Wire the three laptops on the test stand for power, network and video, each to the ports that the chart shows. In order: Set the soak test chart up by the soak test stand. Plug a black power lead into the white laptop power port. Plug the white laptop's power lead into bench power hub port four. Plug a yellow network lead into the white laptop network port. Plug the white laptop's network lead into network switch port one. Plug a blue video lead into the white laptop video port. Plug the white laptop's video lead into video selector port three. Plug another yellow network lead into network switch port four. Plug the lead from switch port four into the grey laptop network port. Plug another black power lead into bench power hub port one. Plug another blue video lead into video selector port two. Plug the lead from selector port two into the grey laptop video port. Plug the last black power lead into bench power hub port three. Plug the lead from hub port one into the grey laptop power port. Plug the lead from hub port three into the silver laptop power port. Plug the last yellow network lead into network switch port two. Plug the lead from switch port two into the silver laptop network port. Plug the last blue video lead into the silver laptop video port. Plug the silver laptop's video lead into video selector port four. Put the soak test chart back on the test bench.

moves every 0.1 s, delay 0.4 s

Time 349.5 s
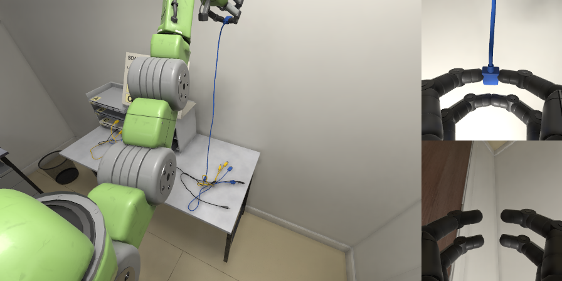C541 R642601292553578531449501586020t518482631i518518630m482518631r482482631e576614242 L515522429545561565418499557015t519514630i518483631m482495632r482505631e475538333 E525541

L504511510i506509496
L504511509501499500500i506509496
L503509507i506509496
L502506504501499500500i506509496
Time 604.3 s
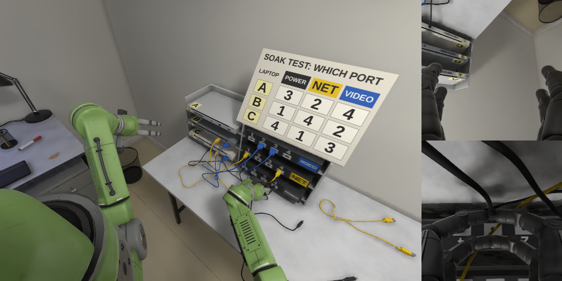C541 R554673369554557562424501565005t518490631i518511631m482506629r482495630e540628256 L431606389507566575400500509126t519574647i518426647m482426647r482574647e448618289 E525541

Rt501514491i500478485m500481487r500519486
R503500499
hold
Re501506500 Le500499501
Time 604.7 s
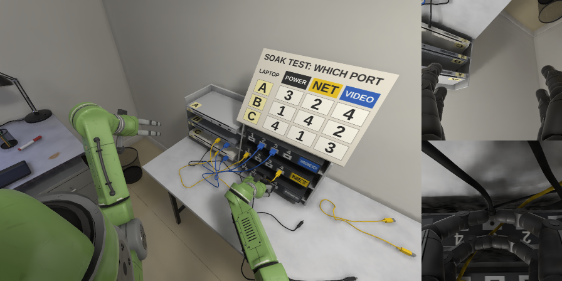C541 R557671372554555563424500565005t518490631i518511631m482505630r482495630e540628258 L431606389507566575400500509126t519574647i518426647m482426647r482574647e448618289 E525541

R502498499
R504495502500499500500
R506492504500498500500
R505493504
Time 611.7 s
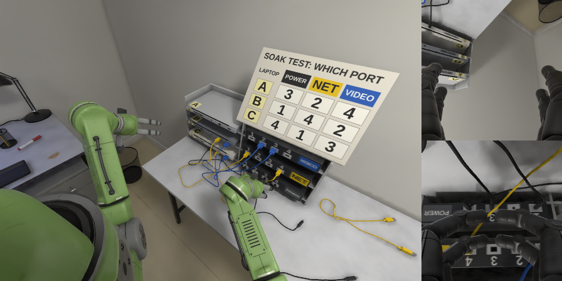C541 R547658361548565558422501563009t518488631i518512631m482512630r482487631e539627251 L431605389507566575400500509126t519574647i518426647m482426647r482574647e448617289 E525541

R490486486500501501500 Lt500489500i500512500m500511500r500488500
R483474477 L502499498t500489500i500511500m500511500r500489500
R481466470 L506500498t500491499i500510499m500510499r500490499
R492462471501501499500 L519501499500501500500t500494499i500510499m500510499r500489499
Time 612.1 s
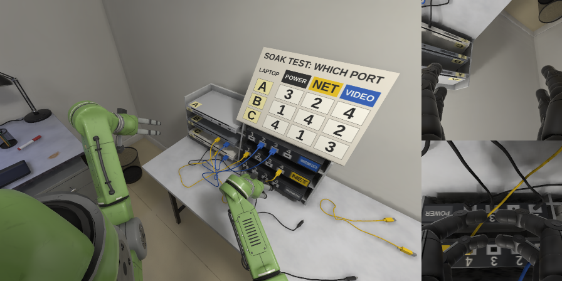C541 R547658360548566558423501563009t518488631i518512631m482512630r482487631e539626251 L431605389507566575400500509126t519574647i518426647m482427647r482574647e448617289 E525541

R508462477501502498500 L534502499500503500500t500495500i500511500m500511500r500489500
R526463485502503498500 L550504500501504500500t500494500i500512500m500512500r500488500
R538464490502504498500 L560507500501505500500t500493500i500512497m500512497r500487496
R542465492503505497500 L565508500501506500500t500492500i500512492m500512492r500488492
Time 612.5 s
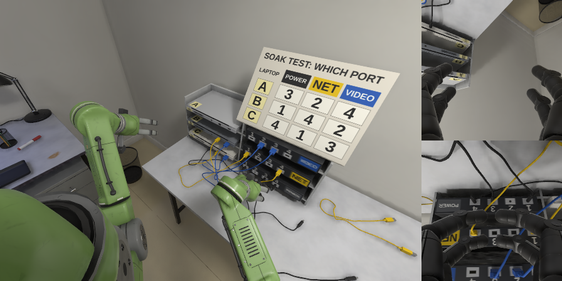C541 R540646350548566558423500564009t518488631i518512631m482512630r482487631e538625246 L433605389507566575400500509102t519560647i518441647m482441647r482559647e448617289 E525541

R542466492503505497500 L566508500501506500500t500492500i500512486m500513486r500488486
R543467491502504497500 L565508499500506500500t500491497i500512487m500512487r500489488
R544469488502504497500 L565510496499507500500t500491493i500511492m500511492r500489492
R546475481501505499500 L563515490498508500500t500491489i500510497m500510497r500490497
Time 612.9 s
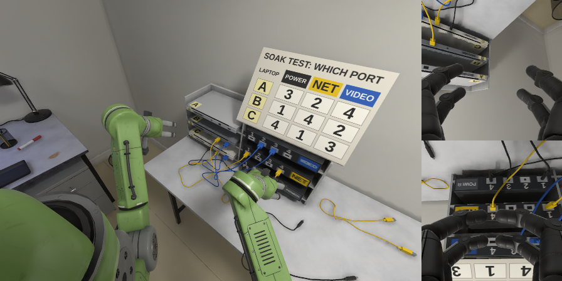C541 R552631345552563558425500567009t518488631i518512631m482512630r482487631e541623242 L455608389511565575401499515079t519552646i518457645m482457645r482542644e455620287 E525541

R547481473499506501500 L559520483497509500500t500488487i500511499m500510499r500489499
R549487466498507502500 L556524477495510501500t500489491i500505500m500505500r500495500
R550491462497507502500 L554525474494511502500t500491496i500505500m500505500r500495500
R550494461497507503500 L552527472493511502500t500492499i500504500m500504500r500496500
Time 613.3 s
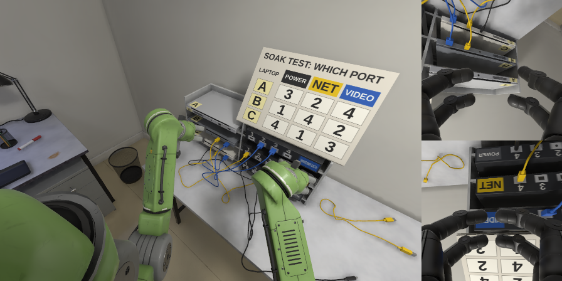C541 R568619342557559557429501570009t518488631i518512631m482512630r482487631e545621241 L479611389517566574403499523054t519541643i518471631m482471631r482529631e462622285 E525541

R550494460497508504500 L551528472493511503500t500494500
R549493460497508504500 L552529472494512503500t500495500
R548493460497507503500 L553529471494512503500t500496500
R548493460497507503500 L552527471493511503500t500500499
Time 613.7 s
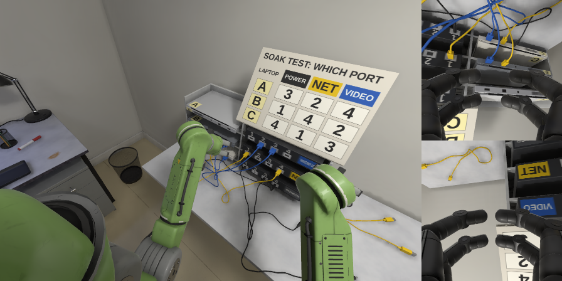C541 R591613326560563549436501577009t518488631i518512631m482512630r482487631e549620236 L507623379526572565407499538030t519526631i518480631m482480631r482520630e467625281 E525541

R548492460497507504500 L552526471493511503500t500498498i500505498m500505498r500495498
R549491460497507504500 L554526470494511503500t500498500i500500501m500500501r500500501
R548491462497507504500e508493501 L555526470495511503500t500497500i500503499m500503499r500497499e522503505
R546492466498506503500 L554526471495511503500t500499501i500498501m500498501r500502501
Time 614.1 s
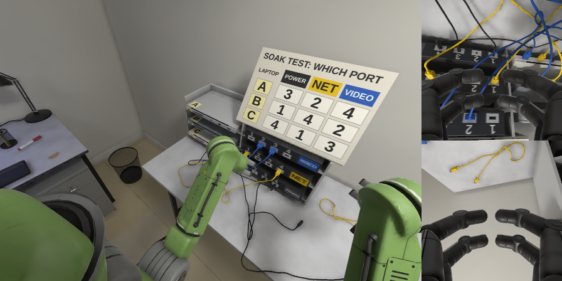C541 R610611311561568542443500582009t518488631i518512631m482512630r482487631e553618231 L527634369531578555414498551021t519520631i518483630m482483630r482517630e471626278 E525541

R541494471498505503500 L552526470496510503500
R530499482498502503500 L549528466498509501500
R519501493498499503500 L545528463500508499500
R510502502498497502500 L541526462502507497500i500499500r500501500
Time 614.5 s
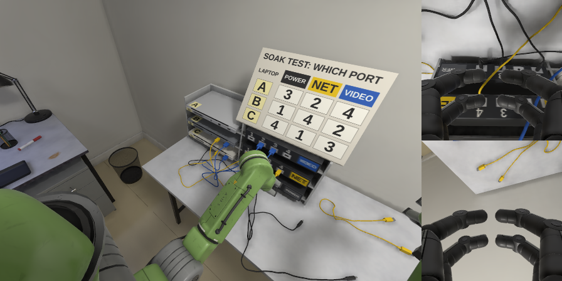C541 R633608293560573532452500588009t518488631i518512631m482512630r482487631e559614230 L554648354534585541424499565016t519517630i518485630m482485630r482515630e479627279 E525541

R504503507499496501500 L537523465503506496500
R501503508500496501500 L528517473502505496500
R500502506500497501500 L518510483501503497500
L508504492
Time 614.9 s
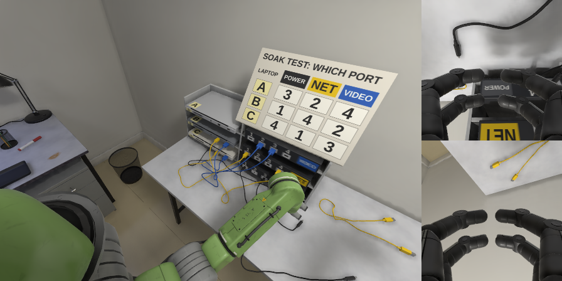C541 R645608287557577529454500589009t518488631i518512631m482512630r482487631e566611232 L572659341536586535432499573018t519517630i518484631m482483631r482516630e487628278 E525541

L502501497
R499499499
hold
hold
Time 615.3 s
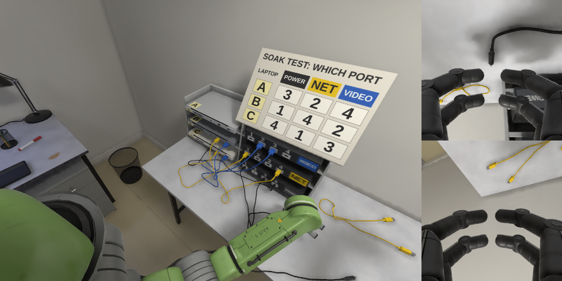C541 R646609290553579531449500586009t518488631i518512631m482512630r482487631e568610234 L586667329542584535437499578019t519518630i518483631m482483631r482517630e490630274 E525541

hold
R497499500 L498499501
L497499501
R497498500
Re513519511
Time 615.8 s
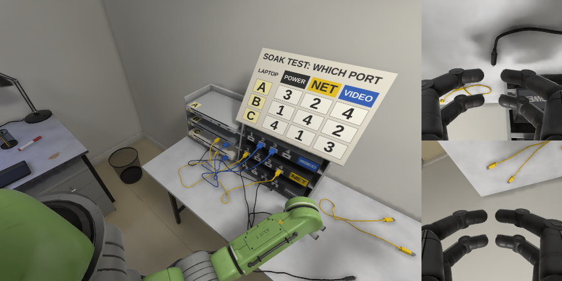C541 R647609290553579532449500586009t518488631i518512631m482512630r482487631e568610234 L586667329542584535437499578019t519518630i518483631m482483631r482517630e490630274 E525541

hold
hold
L500503501503500497500
L501507503505501493500
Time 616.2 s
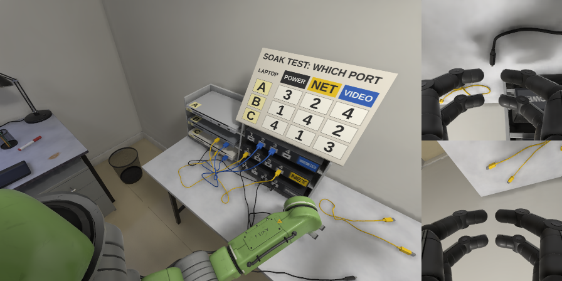C541 R646609290553579532449500586009t518488631i518512631m482512630r482487631e568610234 L586667329542584535437499578019t519518630i518483631m482483631r482517630e490631274 E525541

R498499499 L503512504508501489500
L505515506511500486500
L506517506512500486500
L505517505510501488500
L503515503506501492500
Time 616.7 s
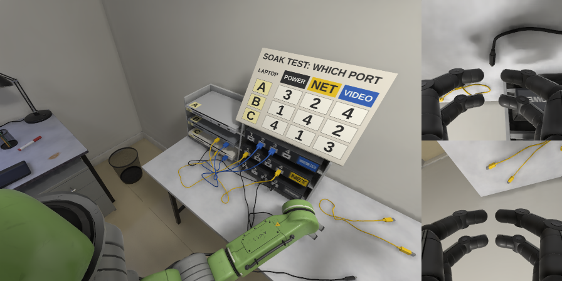C541 R646609290553579532449500586009t518488631i518512631m482512630r482487631e568610234 L586669330546580538437499578019t519518630i518483631m482483631r482517630e488632273 E525541

L501513502503500496500
L500509502
L500506500
L499504500
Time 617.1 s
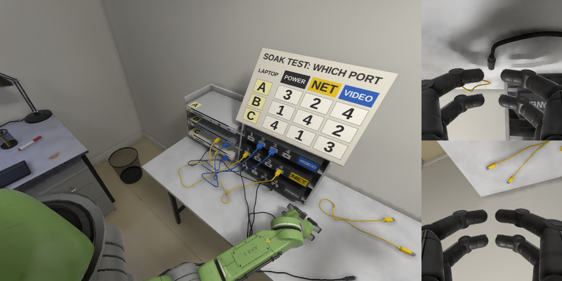C541 R646609290553579532449500586009t518488631i518512631m482512630r482487631e568610234 L590675333559565548438499578019t519518630i518483631m482483631r482517630e482639270 E525541

hold
hold
L498504499500500500500
Lt500500501
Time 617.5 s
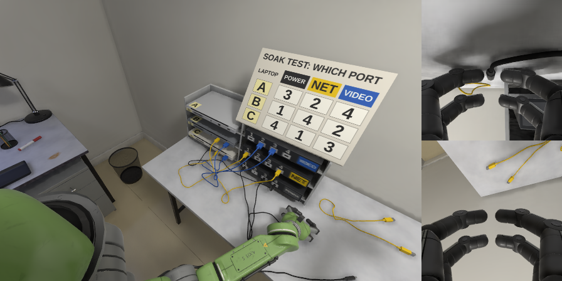C541 R646609290553579532449500586009t518488631i518512631m482512630r482487631e568610234 L590679334562561550438499578018t519517630i518483630m482483631r482517630e481640270 E525541

Li500499501
Lt500498501i500502501m500503500r500497500
Lt500495501i500504501m500505500r500495500
Lm500505500
Lt500496500i500505500m500505500r500495500
Lt500497500i500505500m500505500r500495500
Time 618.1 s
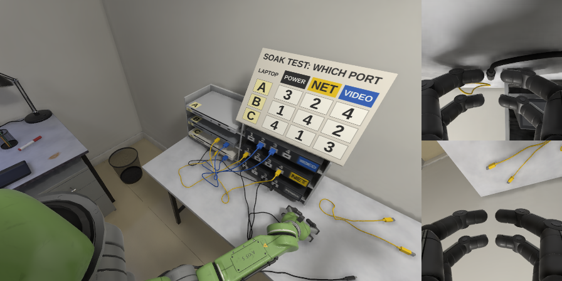C541 R646609290553579532449500586009t518488631i518512631m482512630r482487631e568610234 L591679334562561550438499578018t519517630i518483630m482483631r482517630e481640270 E525541

L497504500t500497500i500505500m500505500r500495500
Lt500502500i500499500m500505500r500495500
Li500499500m500505500r500495500
Lt500496498i500508496m500506496r500494496
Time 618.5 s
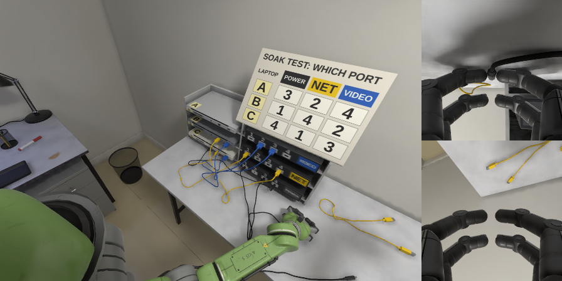C541 R646609290553579532449500586009t518488631i518512631m482512630r482487631e568610234 L591679334562561550438499578010t519513630i518487630m482488631r482512630e481640270 E525541

Lt500490495i500515492m500513490r500487490
Lt500487493i500520488m500518486r500483486
Lm500517487
Lt500487493i500520488m500517488r500483489
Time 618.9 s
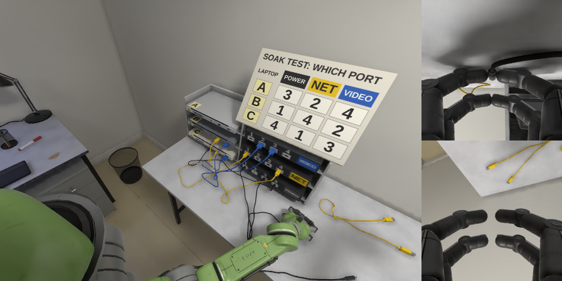C541 R646609290553579532449500586009t518488631i518512631m482512630r482487631e568610234 L590679334562561550438499578009t519513630i518488630m482494631r482507631e481640270 E525541

Lt500487492
hold
L498501499
L498498499
L498493499
L499487499t500489493i500518489m500515490r500485491
